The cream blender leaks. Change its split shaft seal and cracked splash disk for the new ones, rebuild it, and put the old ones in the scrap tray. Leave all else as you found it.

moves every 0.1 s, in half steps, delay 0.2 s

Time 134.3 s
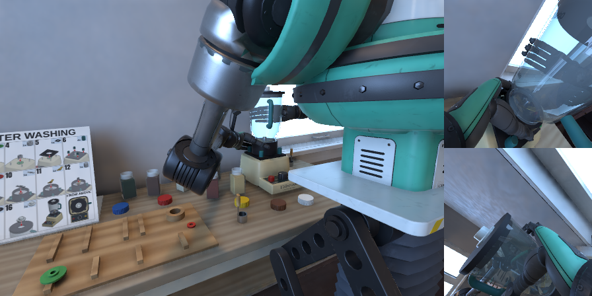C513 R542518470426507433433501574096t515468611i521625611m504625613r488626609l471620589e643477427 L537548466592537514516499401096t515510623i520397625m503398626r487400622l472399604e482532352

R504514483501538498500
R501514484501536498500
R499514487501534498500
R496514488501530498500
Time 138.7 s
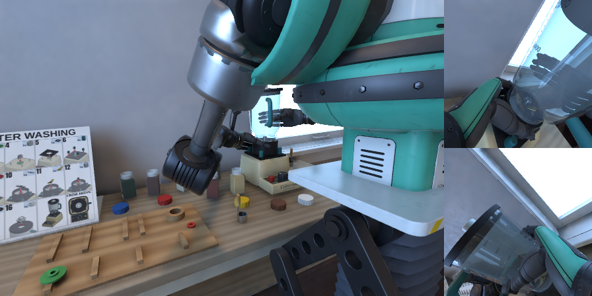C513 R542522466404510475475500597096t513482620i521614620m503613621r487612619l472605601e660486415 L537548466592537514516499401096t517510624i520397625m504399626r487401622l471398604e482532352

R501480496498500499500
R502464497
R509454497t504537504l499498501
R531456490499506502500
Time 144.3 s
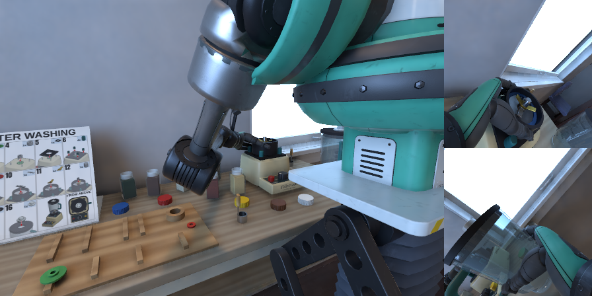C513 R610562449402503519519501598096t514482621i520613620m503612622r487611619l471603603e673486398 L537548466592537514516499401096t514510623i520398625m504398626r487400623l472398603e482531351

R500504500
R501504498 Lt503454501l500503502
R501504498
R501504498
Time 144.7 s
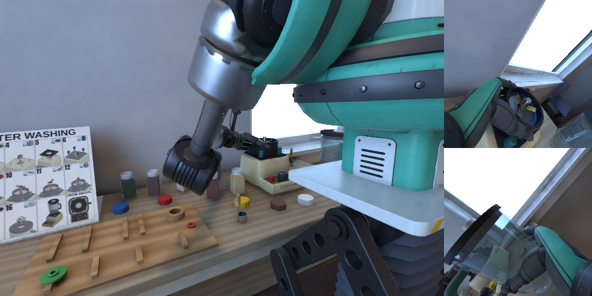C513 R610563449402503519519501598096t515482621i520613620m503612622r487611620l471603603e673487398 L537548466592537514516499401096t514510623i520398625m504398626r487400623l472397603e482531351

R499506497
R501496498 L501498498500500500500
R501496498t496533504l500495503
R501496498499500502500
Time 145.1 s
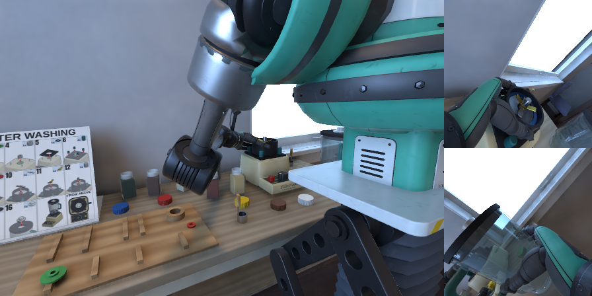C513 R610564449402503519519500598096t517482621i521613620m504612622r488610620l472602603e673487399 L537548466592537514516499401096t515510624i520398625m504398626r487400623l472398604e482531352

Rt496533504l501493503
hold
Rt496533504l501494503
R500500500t502521505i500485505m500492502r501494502l500496502
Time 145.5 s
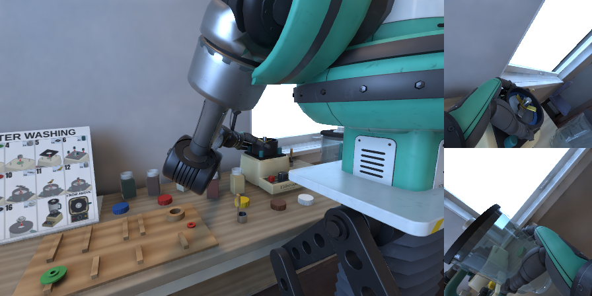C513 R610563449402503519520501598096t516482621i521613620m504612622r487610620l472602603e673487398 L537548466592537514516499401096t515510624i520398625m504399626r487401623l472398604e482531352

Rt499505501i500497501m500498500r500499501l500499501
R499502497t500499500i500501500m500501500r500501500l500502499
Rt499499499i500502499m500502499r500502499
Rt499499499i500502499m500502499r500502498
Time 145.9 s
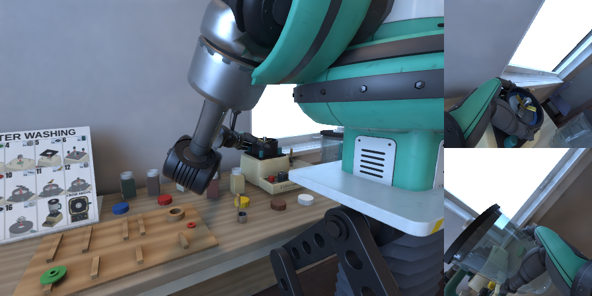C513 R610564449402503520520500598096t517481620i521614620m503613622r488611620l472603603e673487399 L537548466592537514516499401096t515510624i520398625m504399626r487401623l472398604e482531352

Rt500499499i500502498m500503498r500502498l499502499
Rt500495496i500506495m500507495r500508494l499509493
Rt500489492i500512491m500512491r500508494l499513489
Rt498488490i500512490m500512490r500510492l498515487
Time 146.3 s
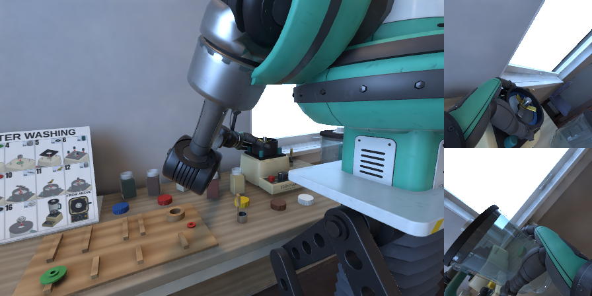C513 R610564449402502520520501598096t516478619i521616618m503616620r488614618l472606601e672487399 L537548466592537514516499401096t515510624i520398625m504399626r487401623l472398604e482531352

Rt499491492r500509493l498511490 Lt501454501i500521504m501517501r501510501l499502501
Ri500502498r500508493
Rr500505496l499504495
R508498498t500500499 Ll499498499
